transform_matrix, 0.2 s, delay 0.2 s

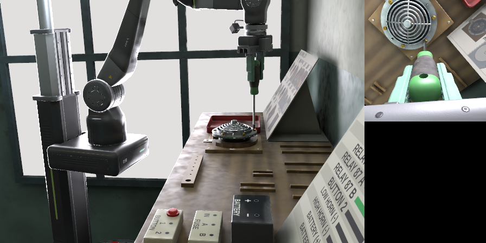R 629 -41 219, 0 0 -100, 42 91 0, 31. Base. Camera 893 -1253 378, -38 90 -23, 93 38 -4
matrix: -0.907 0.421 -0.001 0.629 0.421 0.907 0.000 -0.041 0.001 -0.001 -1.000 0.219; gripper: 0.031
base: 0.000 0.000 0.000

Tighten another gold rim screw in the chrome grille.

matrix: -0.255 0.967 0.003 0.627 0.967 0.255 0.001 -0.043 0.001 0.003 -1.000 0.218; gripper: 0.021
